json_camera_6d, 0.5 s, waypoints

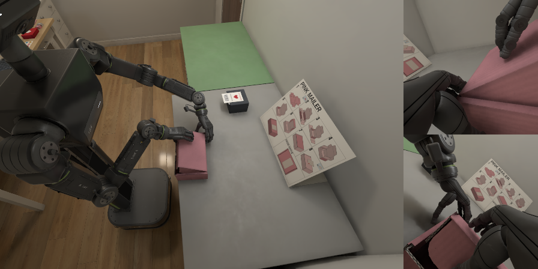R -88 19 907, 27 48 83, 93 -36 -10, 67, tips 13 0 105, 17 80 107, 3 79 106, -10 79 102, -23 77 91. L -1 15 990, -23 87 45, -66 -47 58, 74, tips 12 4 104, 17 -84 105, 3 -82 105, -11 -83 102, -23 -81 89. Base. Camera 867, -3 -56 -83
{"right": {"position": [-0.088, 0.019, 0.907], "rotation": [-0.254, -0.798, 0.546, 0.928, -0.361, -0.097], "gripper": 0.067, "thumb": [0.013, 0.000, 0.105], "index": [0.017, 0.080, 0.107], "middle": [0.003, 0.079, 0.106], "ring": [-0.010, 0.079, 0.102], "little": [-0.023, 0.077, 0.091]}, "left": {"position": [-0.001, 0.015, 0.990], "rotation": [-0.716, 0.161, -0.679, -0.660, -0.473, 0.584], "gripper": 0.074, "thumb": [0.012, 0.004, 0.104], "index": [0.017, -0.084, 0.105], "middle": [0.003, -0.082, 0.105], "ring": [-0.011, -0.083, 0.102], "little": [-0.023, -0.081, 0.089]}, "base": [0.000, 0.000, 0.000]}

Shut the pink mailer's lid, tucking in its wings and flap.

{"right": {"position": [-0.088, 0.019, 0.908], "rotation": [-0.254, -0.798, 0.547, 0.928, -0.360, -0.096], "gripper": 0.051, "thumb": [0.013, 0.006, 0.106], "index": [0.017, 0.081, 0.107], "middle": [0.003, 0.079, 0.106], "ring": [-0.010, 0.078, 0.102], "little": [-0.024, 0.079, 0.090]}, "left": {"position": [-0.002, 0.015, 0.990], "rotation": [-0.717, 0.160, -0.678, -0.658, -0.474, 0.584], "gripper": 0.073, "thumb": [0.012, 0.004, 0.104], "index": [0.018, -0.081, 0.106], "middle": [0.003, -0.083, 0.105], "ring": [-0.011, -0.082, 0.102], "little": [-0.023, -0.083, 0.088]}, "base": [0.000, 0.000, 0.000]}
